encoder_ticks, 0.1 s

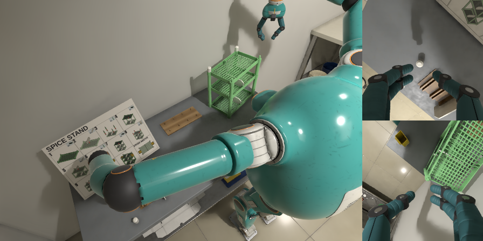R joints 100 78 -64 101 110 -105 7, 420 -276 375, 1 0 -100, 73 68 1, 28, tips 0 -23 145, 12 22 146, -12 22 147. L joints 53 107 -83 91 -76 58 -54, 276 636 82, -8 8 -99, 66 -74 -11, 36, tips 0 27 145, 12 -26 147, -12 -26 147. Torso joints 487. Base. Camera -174 498 883, 60 -26 -76, -52 -85 -12
3190,2931,1316,3201,3305,856,2128,28,0,-23,145,12,22,146,-12,22,147,2647,3262,1104,3085,1184,2706,1436,36,0,27,145,12,-26,147,-12,-26,147,487,0,0,2048

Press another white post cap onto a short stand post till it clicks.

3190,2931,1316,3202,3305,856,2128,28,0,-23,145,12,21,146,-12,22,147,2644,3260,1103,3088,1177,2702,1444,36,0,28,146,12,-26,147,-12,-26,147,487,0,0,2048
